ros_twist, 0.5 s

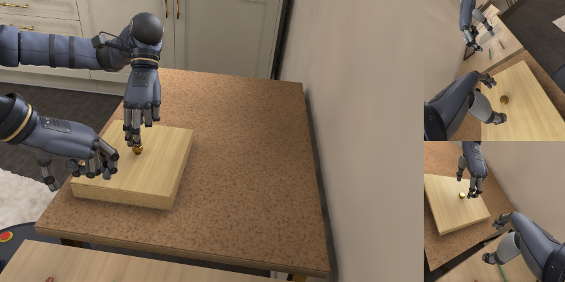R 388 -257 157, 0 0 -100, 95 32 0, 67, tips 15 5 125, 23 88 126, 6 88 126, -10 40 66, -21 39 60. L 471 -58 108, -2 -4 -100, 13 99 -5, 73, tips 15 -3 125, 24 -90 126, 6 -90 125, -10 -40 66, -22 -39 59. Base. Camera 529 -694 557, 14 78 -61, 99 -14 5

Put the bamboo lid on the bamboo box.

right_twist: {linear: {x: 0.000, y: 0.000, z: 0.000}, angular: {x: 0.00, y: 0.00, z: 0.00}}
right_gripper: {position: 0.067}
right_thumb: {thumb_x: 0.000, thumb_y: 0.000, thumb_z: 0.000}
right_index: {index_x: 0.000, index_y: 0.000, index_z: 0.000}
right_middle: {middle_x: 0.000, middle_y: 0.000, middle_z: 0.000}
right_ring: {ring_x: 0.000, ring_y: 0.000, ring_z: 0.000}
right_little: {little_x: 0.000, little_y: 0.000, little_z: 0.000}
left_twist: {linear: {x: 0.012, y: 0.047, z: 0.061}, angular: {x: 0.04, y: 0.01, z: 0.46}}
left_gripper: {position: 0.073}
left_thumb: {thumb_x: 0.000, thumb_y: 0.000, thumb_z: 0.000}
left_index: {index_x: 0.000, index_y: 0.000, index_z: 0.000}
left_middle: {middle_x: 0.000, middle_y: 0.000, middle_z: 0.000}
left_ring: {ring_x: 0.000, ring_y: 0.000, ring_z: 0.000}
left_little: {little_x: 0.000, little_y: 0.000, little_z: 0.000}
cmd_vel: {linear: {x: 0.000, y: 0.000}, angular: {z: 0.000}}
